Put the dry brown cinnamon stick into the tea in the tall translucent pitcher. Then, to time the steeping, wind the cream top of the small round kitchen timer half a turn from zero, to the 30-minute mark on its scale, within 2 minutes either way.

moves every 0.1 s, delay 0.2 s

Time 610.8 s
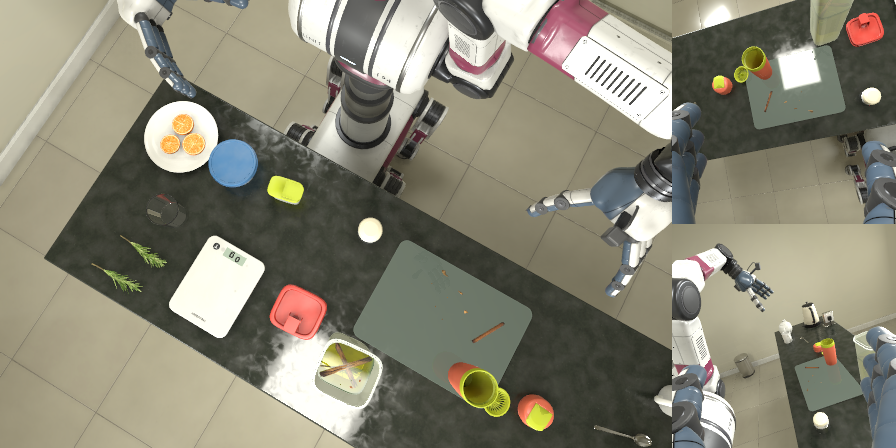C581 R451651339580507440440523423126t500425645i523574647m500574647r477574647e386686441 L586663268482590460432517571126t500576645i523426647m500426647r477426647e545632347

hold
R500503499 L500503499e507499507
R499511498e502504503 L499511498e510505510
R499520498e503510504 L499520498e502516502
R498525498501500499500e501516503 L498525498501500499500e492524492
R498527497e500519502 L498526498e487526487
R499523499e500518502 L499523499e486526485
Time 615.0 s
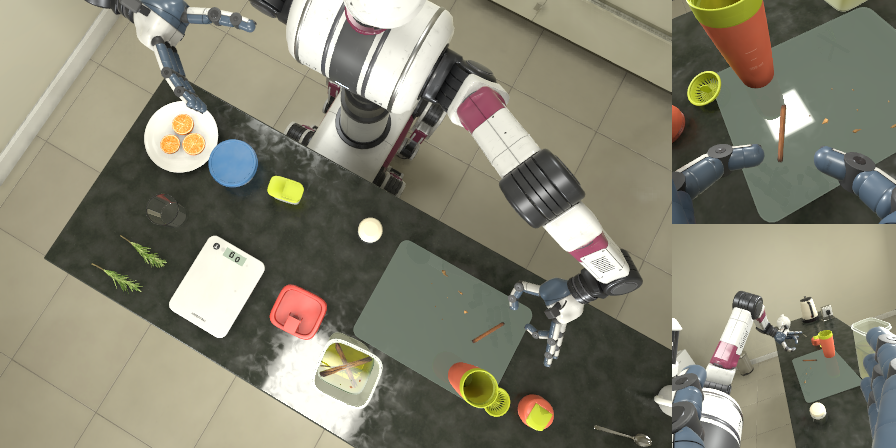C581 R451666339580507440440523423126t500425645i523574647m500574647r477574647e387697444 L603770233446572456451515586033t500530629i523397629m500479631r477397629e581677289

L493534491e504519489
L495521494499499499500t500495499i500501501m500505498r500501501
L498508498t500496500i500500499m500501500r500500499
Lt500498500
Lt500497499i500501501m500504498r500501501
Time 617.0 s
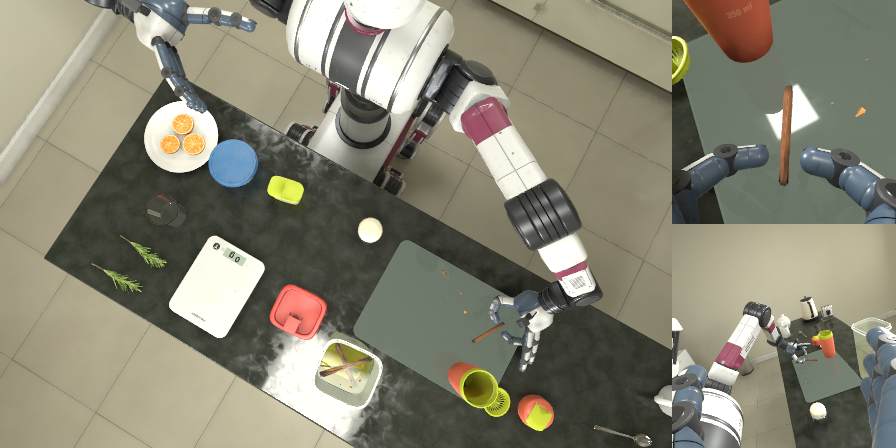C581 R451666339580507440440523423126t500425645i523574647m500574647r477574647e387697444 L599790227447573456451516586022t500521629i523397629m500481630r477397629e585689282

L501505499
L501505499
L500506500
L500506500
L501506500
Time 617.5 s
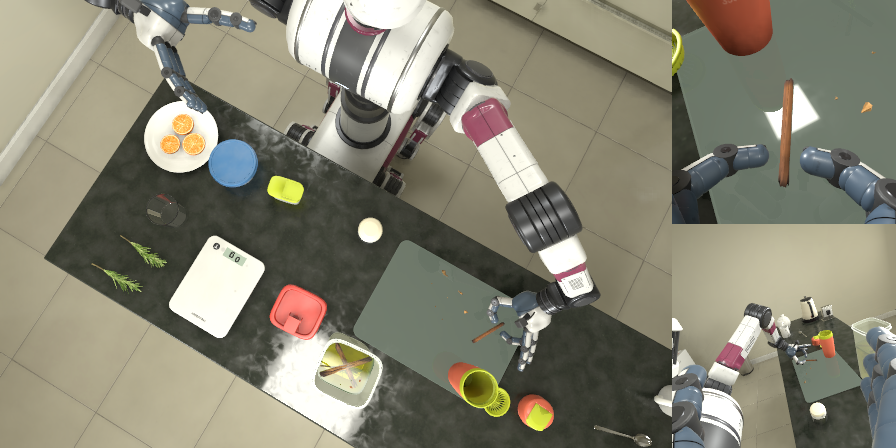C581 R451666339580507440440523423126t500425645i523574647m500574647r477574647e387697444 L599794227447573456451516586022t500521629i523397629m500481630r477397629e586691281

L501505499
L500500500
hold
Lt500500501
Lt500500501
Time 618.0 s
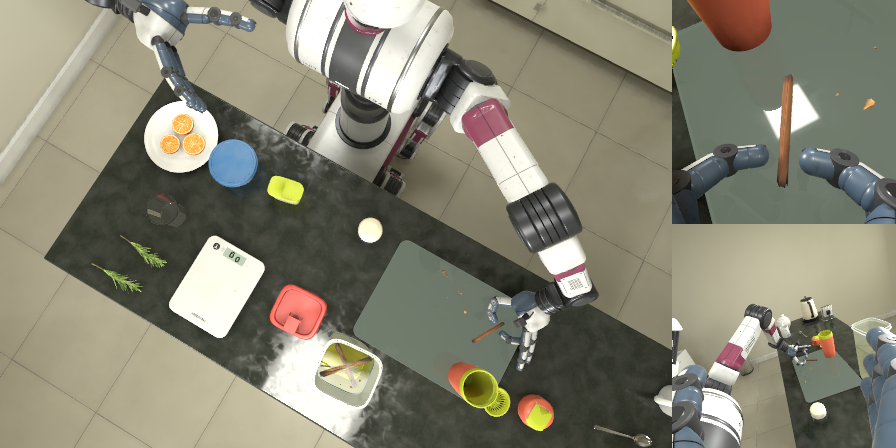C581 R451666339580507440440523423126t500425645i523574647m500574647r477574647e387697444 L599794227447573456451516586022t500521628i523397629m500481630r477397629e587692281

L500500500
hold
Lt500495500m500505500
hold
Lm500505500
Lt500496500m500505500
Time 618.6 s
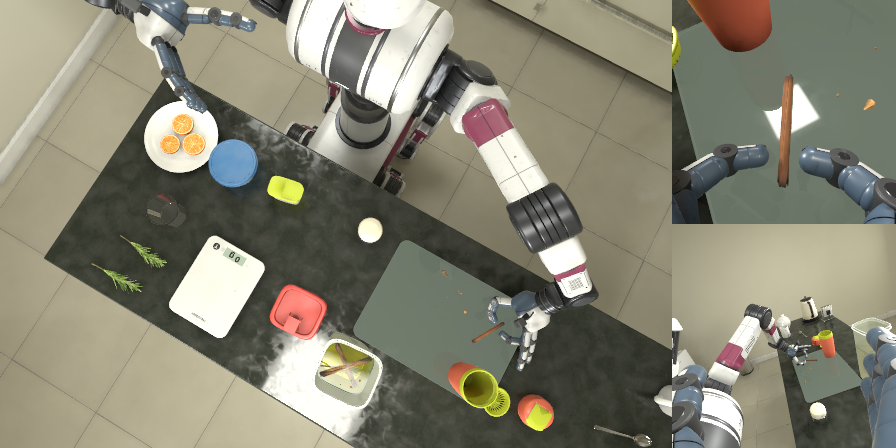C581 R451666339580507440440523423126t500425645i523574647m500574647r477574647e387697444 L599794227447573456451516586018t500519629i523397629m500483631r477397629e587691281

Lm500505500
Lt500497500m500505500
Lt500496500m500505500
Lt500496500m500505500
Lt500496500m500505500
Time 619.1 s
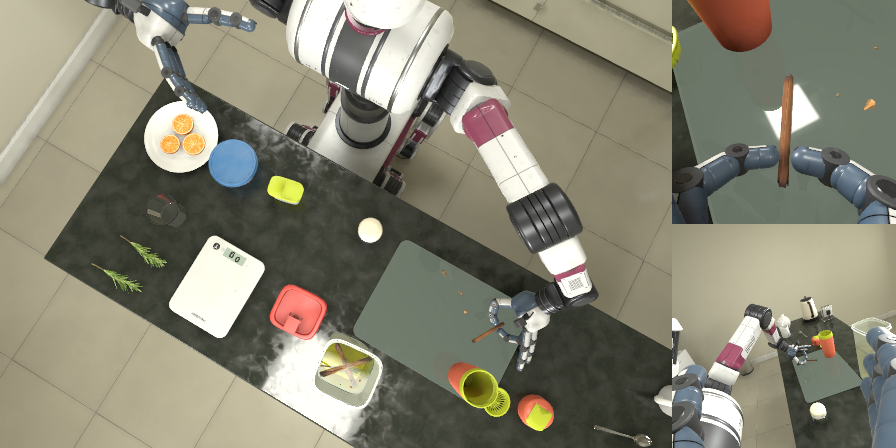C581 R451666339580507440440523423126t500425645i523574647m500574647r477574647e387697444 L599794227447573456451516586006t500514629i523397629m500490631r477397629e587691281

Lt500496500
Lt500499498i500501501m500503498r500501501
Lt500497497i500504504m500506496r500504504
Lt500496496i500506505m500509494r500506505
Li500506505m500508495r500506505
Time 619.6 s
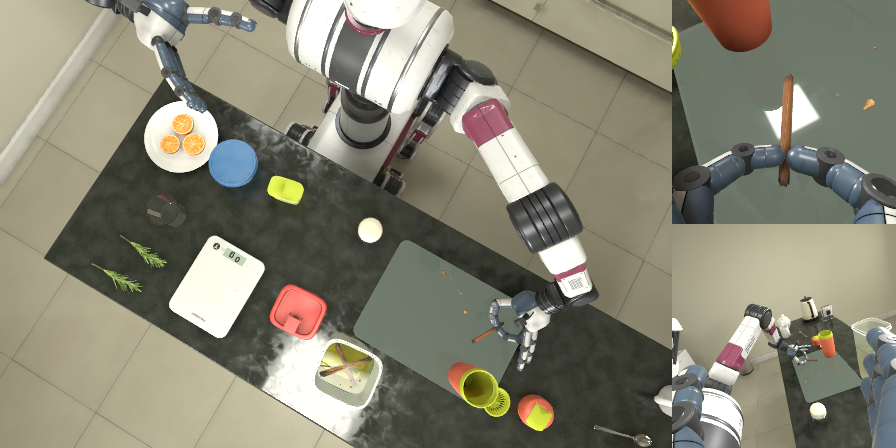C581 R451666339580507440440523423126t500425645i523574647m500574647r477574647e387697444 L599794227447573456451516586001t500512630i523398630m500493631r477398630e587691281

Lt500494497i500506505m500509495r500506505
L500498500i500506505r500506505
L500491500499501500500i500507505r500507505
L500482500498503499500
L500472500497505498500
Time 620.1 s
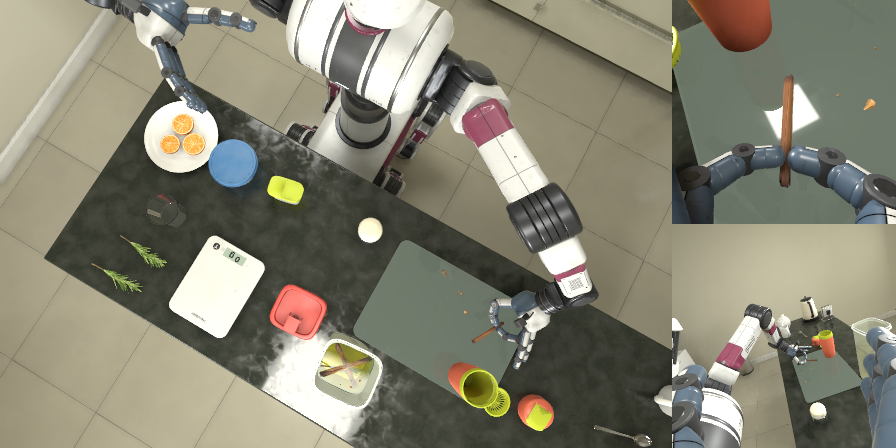C581 R451666339580507440440523423126t500425645i523574647m500574647r477574647e387697444 L599792227447572456451517586001t500512630i523407637m500493631r477407637e587690282

L499462500495507496500t500494496i500505503r500505503e489478510
L498453499491512494500e487473514
L497448499487516493500i500505503r500505503e490472517
L497447500484519492500e493473519
L497448499483521491500i500503502r500503502e495475520
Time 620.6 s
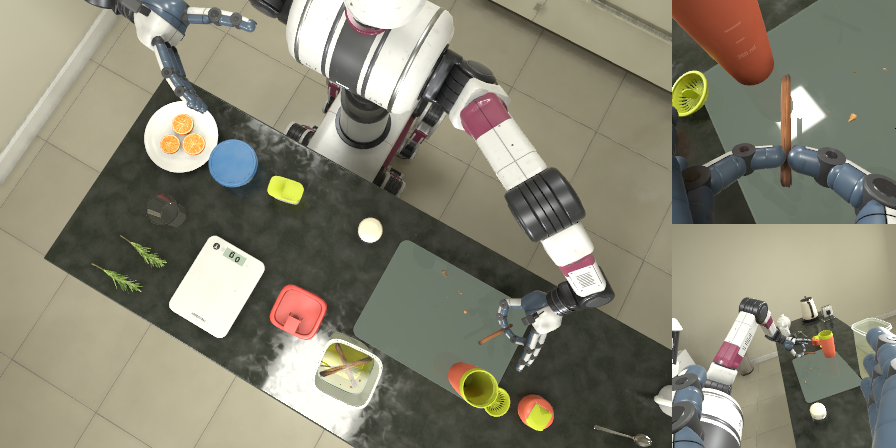C581 R451666339580507440440523423126t500425645i523574647m500574647r477574647e387697444 L599771227446571455469533589001t500512630i523414642m500493631r477414642e582678288

L496452499483522490500e497479518
L496456499483522490500e499482517
L497460499482522490500i500500499r500500499e501484516
L496462499482522491500e502487514
L496464499483521491500e495492508
